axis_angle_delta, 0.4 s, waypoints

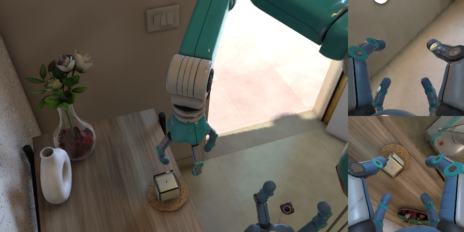R 374 -340 154, 0 0 -100, -3 100 0, 79, tips 0 -46 122, 46 0 123, 0 46 123, -46 0 123. L 345 -60 351, 0 0 100, 0 -100 0, 84, tips 0 49 123, 48 0 123, 0 -48 123, -48 0 123. Camera 550 101 774, -22 -65 -73, -95 32 0

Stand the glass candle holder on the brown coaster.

right position: -2.5 0.5 2.2; rotation: 0.21 0.98 0.05 0.3; gripper: 8.0; thumb: 0.0 0.0 0.0; index: 0.0 0.0 0.0; middle: 0.0 0.0 0.0; ring: -0.1 0.0 0.0
left position: 0.0 0.0 0.0; gripper: 8.4; index: 0.0 0.0 0.0; middle: 0.0 0.0 0.0; ring: 0.0 0.0 0.0
